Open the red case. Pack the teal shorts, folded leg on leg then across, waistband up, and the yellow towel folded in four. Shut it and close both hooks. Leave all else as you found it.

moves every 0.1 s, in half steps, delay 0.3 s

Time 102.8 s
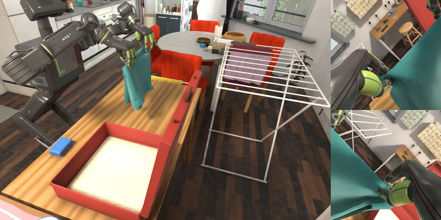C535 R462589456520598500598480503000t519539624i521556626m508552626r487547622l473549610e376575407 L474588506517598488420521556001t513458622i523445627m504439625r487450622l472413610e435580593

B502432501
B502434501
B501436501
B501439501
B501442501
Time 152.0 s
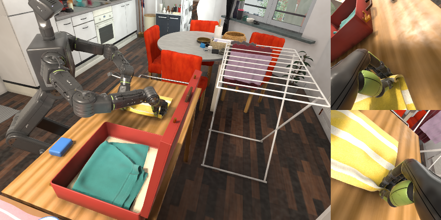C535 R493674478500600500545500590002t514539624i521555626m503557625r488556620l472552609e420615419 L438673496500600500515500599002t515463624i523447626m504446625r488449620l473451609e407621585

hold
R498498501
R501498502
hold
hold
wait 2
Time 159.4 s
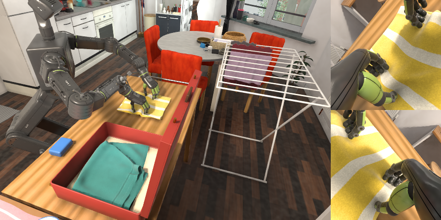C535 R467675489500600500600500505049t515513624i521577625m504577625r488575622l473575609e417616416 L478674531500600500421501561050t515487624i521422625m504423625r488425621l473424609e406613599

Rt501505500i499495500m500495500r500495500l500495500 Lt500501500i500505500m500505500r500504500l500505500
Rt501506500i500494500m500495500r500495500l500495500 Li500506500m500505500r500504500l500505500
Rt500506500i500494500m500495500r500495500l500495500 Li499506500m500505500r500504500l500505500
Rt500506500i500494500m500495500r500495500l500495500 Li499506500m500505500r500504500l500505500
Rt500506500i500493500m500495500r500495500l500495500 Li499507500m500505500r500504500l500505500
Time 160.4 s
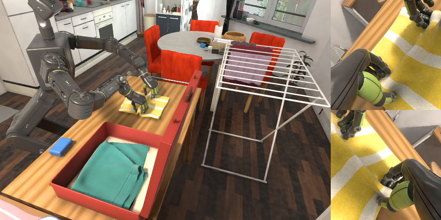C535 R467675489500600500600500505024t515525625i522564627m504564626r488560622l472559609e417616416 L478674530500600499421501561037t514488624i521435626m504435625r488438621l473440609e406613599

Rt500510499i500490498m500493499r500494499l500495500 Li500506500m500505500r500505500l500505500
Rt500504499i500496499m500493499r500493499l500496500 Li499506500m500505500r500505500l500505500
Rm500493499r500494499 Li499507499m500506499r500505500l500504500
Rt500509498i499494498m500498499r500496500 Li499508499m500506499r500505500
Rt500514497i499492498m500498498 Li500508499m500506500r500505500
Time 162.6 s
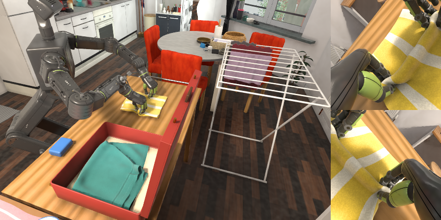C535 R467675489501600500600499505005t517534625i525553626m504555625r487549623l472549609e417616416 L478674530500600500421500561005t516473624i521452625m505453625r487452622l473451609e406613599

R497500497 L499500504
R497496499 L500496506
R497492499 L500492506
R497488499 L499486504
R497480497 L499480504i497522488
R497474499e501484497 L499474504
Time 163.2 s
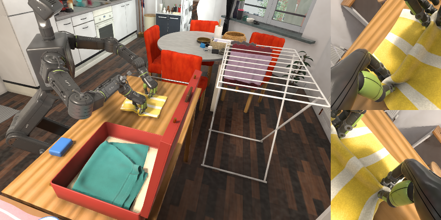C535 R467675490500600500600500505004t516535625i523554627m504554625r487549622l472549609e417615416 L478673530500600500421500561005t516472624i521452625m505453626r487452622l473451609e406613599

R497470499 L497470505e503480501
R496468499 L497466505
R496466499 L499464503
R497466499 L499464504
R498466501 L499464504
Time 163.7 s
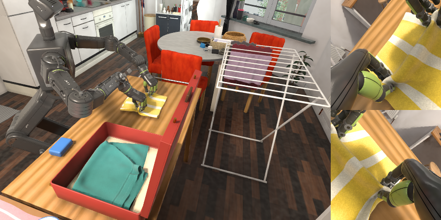C535 R467670489500600500600500505004t516535625i523554627m504554625r487549622l472549609e417613416 L478669531500600500421500561005t516472624i521451625m505452626r487452622l473451609e406610600

R498468501 L497468505
R498474501 L497474505
R497482499 L499480504
R497490499 L499488504
R498494501
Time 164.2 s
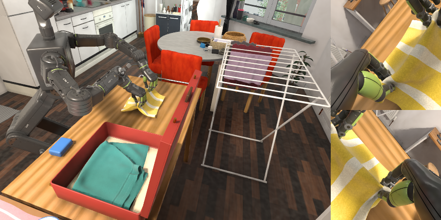C535 R467662489500600500600500505004t516535625i523554627m504554625r487549622l472549609e417610415 L478660531500600500421500561005t516472624i522451625m505452626r487452622l473451609e406606601

R498496501
hold
L499496504
R498490501 L499490504e503488495
R498476501e500480500 L499476504e501476497
R498462501e499468498 L499462504e499464498
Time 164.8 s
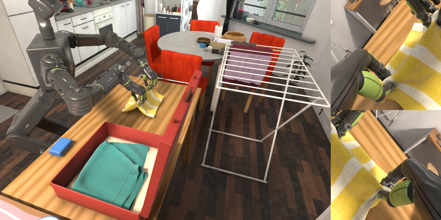C535 R467659489500600500600500505004t516535625i523554627m504554625r487549622l472549609e417610415 L478658530500600500421500561005t516472624i522451625m505452626r487452622l473451609e406605601

R497452499e497460499 L497452505e502456499
R497442499e497452499 L497440505e500450500
R498444501e500452500 L499442504e499452498
R498452501e500456500 L500452506e501456497
R498458501e500458500 L497458505e501458497
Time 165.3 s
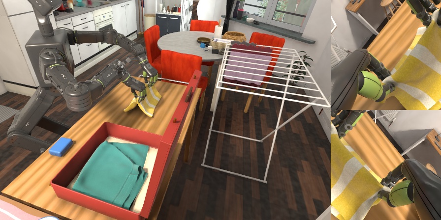C535 R467652489500600500600500505004t516535625i523554627m504554625r487549622l472549609e417603415 L478651530500600500421500561005t516472624i522451625m505452626r487452622l473451609e406597601

R498456501e500458500 L497454505e501458497
R498454501e500456500 L499452504e501456497
R496454499e497456499 L499454504e501456497
R496456499e497456499 L497454505e501456497
R498456501e500456500 L497454505e501456497
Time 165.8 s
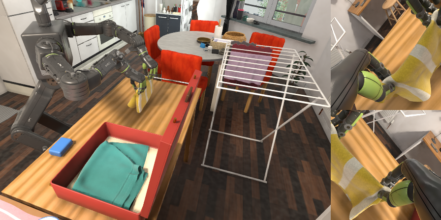C535 R467639489500600500600500505004t516535625i523554627m504554625r487549622l472549609e417591415 L478638530500600500421500561005t516472624i522451625m505452626r487452622l473451609e406585601

R498462501e500458500 L497460505e501460497
R498474501e500466500 L497474505e501472497
R497488499 L497488505
hold
R496498499
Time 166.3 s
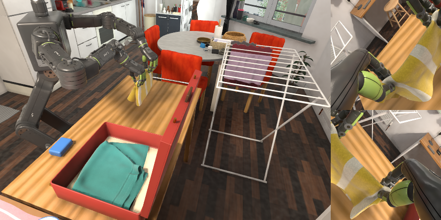C535 R467629489500600500600500505004t516535625i523554627m504554625r487549622l472549609e417579415 L478627530500600500421500561005t516472624i522451625m505452626r487452622l473451609e406573601

hold
hold
hold
hold
hold
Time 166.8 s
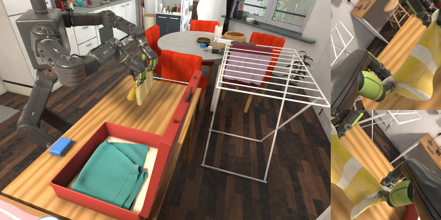C535 R467627489500600500600500505004t516535625i523554627m504554625r487549622l472549609e417577415 L478626530500600500421500561005t516472624i522451625m505452626r487452622l473451609e406571601

hold
hold
hold
hold
hold
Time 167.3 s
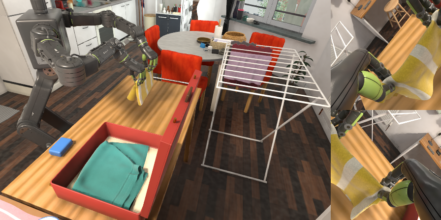C535 R467627489500600500600500505004t516535625i523554627m504554625r487549622l472549609e417577415 L478626530500600500421500561005t516472624i522451625m505452626r487452622l473451609e406571601

hold
hold
hold
hold
hold
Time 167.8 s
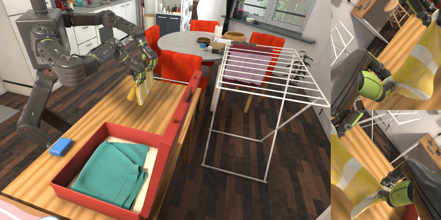C535 R467627489500600500600500505004t516535625i523554627m504554625r487549622l472549609e417577415 L478625530500600500421500561005t516472624i522451625m505452626r487452622l473451609e406571601

R497492499502502499500 L500490506498496501500
R497486499504506499500 L500484506496492501500
R497480497506510500500 L501478508494490502500
R495476497506512500500 L501474508493488504500
R495472497508512498500 L501472510493486504500
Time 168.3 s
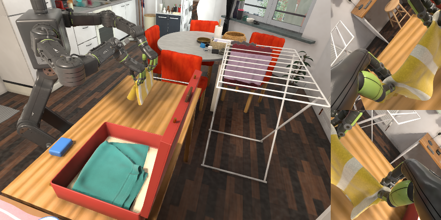C535 R467626489501600501600499504004t516535625i523554627m504554625r487549622l472549609e417577415 L478625531500600499420500560005t516472624i522451625m505452626r487452622l473451609e406571601

R497472497509514497500 L501472510492486502500
R496474495508514499500 L503472509492486502500
R494474496508514499500 L503472509493486504500
R495472497508514499500 L502472512491486505500
R496474495508514499500t505541478 L502472512492486502500
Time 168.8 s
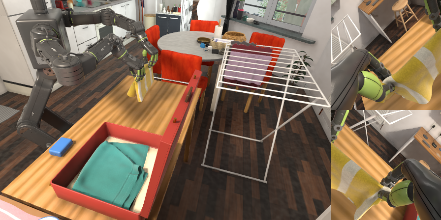C535 R466620489503600509600498492004t516535625i523554627m504554625r487549622l472549609e416576414 L478619531497600492414502550005t516472624i522451625m505452626r487452622l473451609e406569603

R497478497508510498500 L502476512494488502500
R497482497506508498500 L501482510496490501500
hold
R497494497 L501494508500498500500
hold
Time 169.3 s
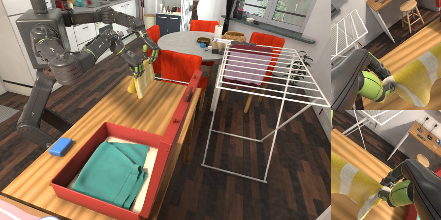C535 R466614489505599516598498482004t516535625i523554627m504554625r487549622l472549609e415574413 L479613532495599484409502540005t516472624i522451625m505452626r487452622l473451609e405567604

hold
hold
hold
R497498497 B498496497
B495488492
B492480486
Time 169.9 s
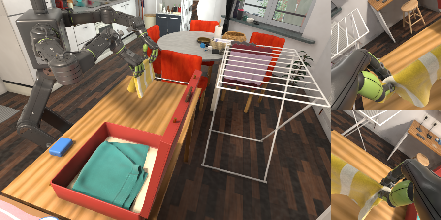C535 R466613489505598517598498481004t516535625i523554627m504554625r487549622l472549609e415574413 L479612531495599484408502539005t516472624i522451625m505452626r487452622l473451609e405567604

B489472481
L499496498 B485465476
B482458471
B480453467
B478449465
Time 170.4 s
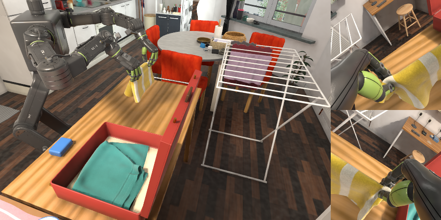C535 R464613473506598516597498476004t515535625i523554627m504555625r487549622l472549609e410574402 L479612515494598483410502543005t516472624i522451625m505452626r487452622l473451609e408567593

B476446463
B475444461
B475443460
B476444460
B476445462
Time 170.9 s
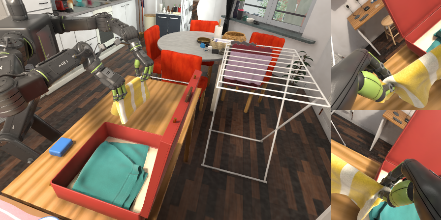C535 R454614433508598516594498465004t515535625i523554627m504555625r487549622l472549609e391574366 L474612473493599485415502553005t516472624i522451625m505452626r487452622l473451609e412566556

B477448464
B480452467
B482457470
B485464475
B488471480
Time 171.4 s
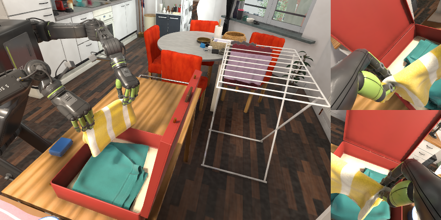C535 R434614380510598515587498451004t514535625i523554627m504555626r487549623l472549609e364574328 L460612417490599486425502566005t517472624i522451625m505452626r487452622l473451609e412566513

B491478485
B494486490
hold
hold
hold
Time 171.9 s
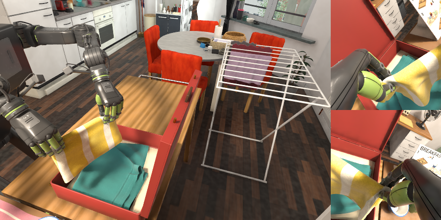C535 R421614355511598514583498444004t514536625i523554627m504555626r487549623l472549609e346574307 L449612390489599487430502572005t517472624i522451625m505452626r487452622l473451609e409567487

hold
hold
hold
R496498501500500500500 L496498501500500500500
hold
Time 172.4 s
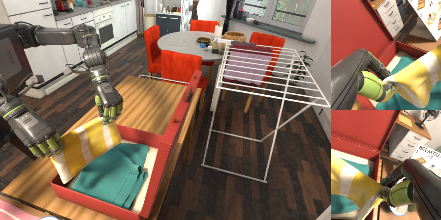C535 R421613356511598513583498444004t514536625i523554627m504555626r487549623l472549609e344574305 L449612390489598486431502572005t517472624i522451625m505452626r487452622l473451609e409567485

hold
hold
L499496504
R497496499
hold
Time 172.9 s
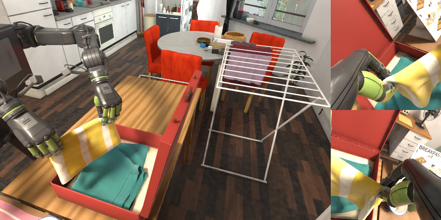C535 R420614355511598514583498444004t514535625i523554627m504555626r487549623l472549609e344574305 L449612389489598487431502572005t517472624i522451625m505452626r487452622l473451609e409567485

hold
hold
hold
hold
hold
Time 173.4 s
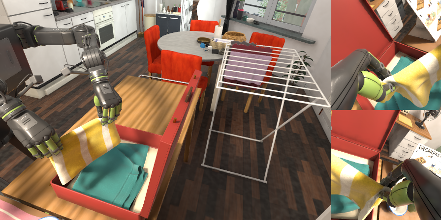C535 R420614355511598514583498444004t514535625i523554627m504555626r487549623l472549609e344574305 L449612389489598487431502572005t517472624i522451625m505452626r487452622l473451609e409567485

hold
hold
hold
hold
hold
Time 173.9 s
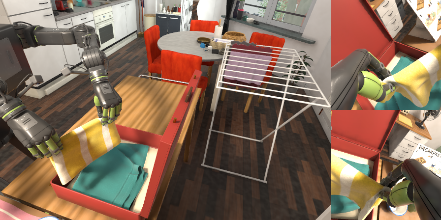C535 R420614355511598514583498444004t514535625i523554627m504555626r487549623l472549609e344574305 L449612389489598487431502572005t517472624i522451625m505452626r487452622l473451609e409567485

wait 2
R497498505498496501500 L495498510502498499500
R496500508497492503500 L489500516504496499500
R494502513497486503500 L482500523506494498500
R495502516496482506500 L478500528508492499500
R495502518496480506500 L475502532508492499500
R495502518496480506500 L472504530508492499500
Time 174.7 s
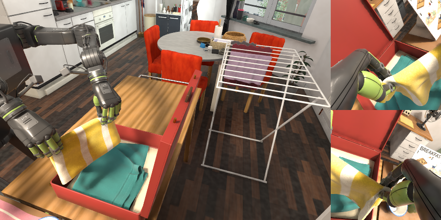C535 R420614356510599513585499447004t514535625i523554627m504555626r487549623l472549609e344574305 L448613390489599488430501571005t517472624i522451625m505452626r487452622l473451609e409566486

R494502519496480506500 L472504530508490499500
R495502518496478506500 L473502528509490501500
R495502518496478506500 L474504530509492501500
R495502516494480506500 L473504528508492499500
R495502516494480506500 L471504528508492499500
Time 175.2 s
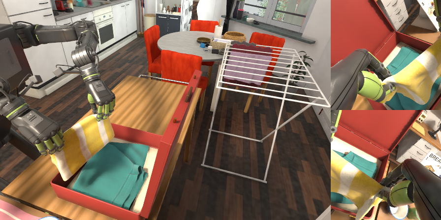C535 R419615360503599510593501462004t515535625i523554627m504555626r487549623l472549609e345575306 L441614397491599494424497565005t517472624i522451625m505452626r487452622l473451609e409563492

R495502518496480506500 L472502530510492499500e497480509
R494504519496480506500 L472504530511492501500
R493504517494480506500 L474504530509492501500
R495504516494480506500 L475508527509492501500
R495504516496480506500 L478514524507494502500
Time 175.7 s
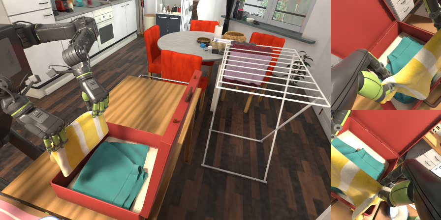C535 R418616364496600506598505480004t516535625i523554627m505555626r487549623l472549609e348575306 L434616405492600501419493559005t516472624i522451625m505452626r487452622l473451609e409559495

R494512513496484508500 L485522518506496504500
R490522509499490509500 L489530510504498507500
R489532506501494510500 L489536506505500509500t504461482
R489540504501498510500 L489538506503502509500
R490544501501500510500 L493536504502502508500
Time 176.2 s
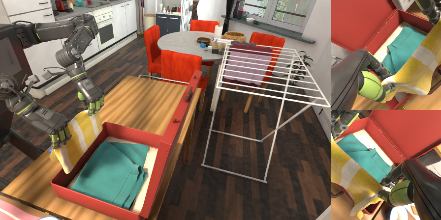C535 R417619368490599501599510498004t516535625i523554627m505554625r487549622l472549609e351576308 L429619410490599506416488553005t516472624i522452625m505452626r487452622l473451609e408558497

R494544502501500508500 L497536505502500506500
R498536501502500506500e503506501 L499530504502500506500e503514491
R498526501501500504500 L499522504
R498512501
L499502503
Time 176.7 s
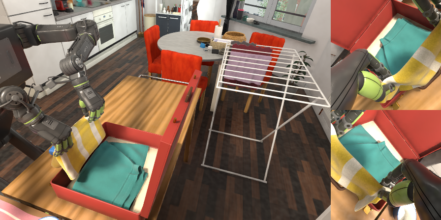C535 R414629369481598502598519501004t516535625i522554627m505554625r487549622l472549609e351579308 L427629411483598508417481553005t516472624i521452625m505452626r487452622l473451609e409564496

hold
hold
hold
hold
hold
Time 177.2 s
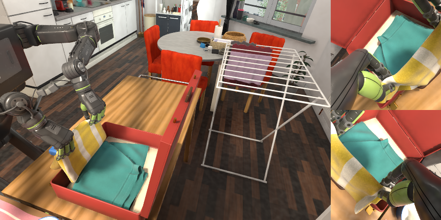C535 R414633369480598503598520501004t516535625i522554627m505554625r487549622l472549609e352579308 L427632411482598509417480552005t516472624i521452625m505453626r487452622l473451609e409565496

hold
hold
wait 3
R497500499 L499498503501500502500
R497504499499500504500 L499504503501500504500
R496510501501500508500 L497510503502500508500
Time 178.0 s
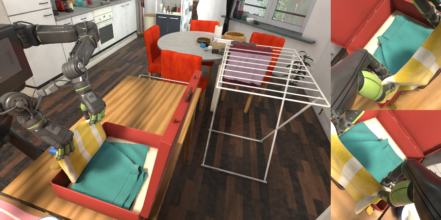C535 R414633369480598503598520501004t516535625i522554627m505554625r487549622l472549609e352579308 L427632411482598509417480552005t516472624i521452625m505453626r487452622l473451609e409565496

R494518502502500514500 L495518504504500511500
R494522500505500515500 L495524504505500515500
R497524499504500513500 L499524503505502515500
R504522499502502512500 L504522501504502511500
R516518497501502508500 L515518499502500506500
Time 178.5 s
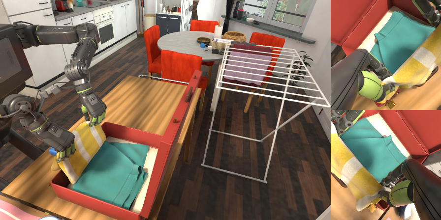C535 R414636370473596504596527502004t516535625i522554627m505554625r487549622l472549609e353580309 L426635411475596511419473552005t516472624i521452625m505453626r487452622l473451609e409567495

R523514494 L524514496
R527514493 L528514495
R527514493499500498500 L530514494
R527516491499500496500 L528514495499500496500
R525516492497500497500 L525516494498500494500
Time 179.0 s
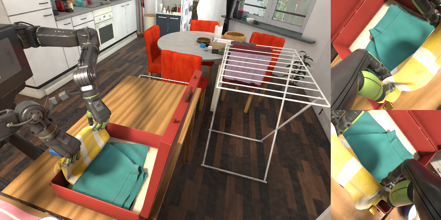C535 R417641369466594507594534502004t516535625i522554627m505554625r487548622l472549609e356582311 L430640410469594513421466551005t516472624i521452625m505453625r487452622l473451609e409571491

R525516494496500495500 L526518496498502494500e499506484
R525516494498500494500 L526518496e498510482
R522514495 L520512498499500496500
R513510496499500498500 L515510499499500496500
R506504498
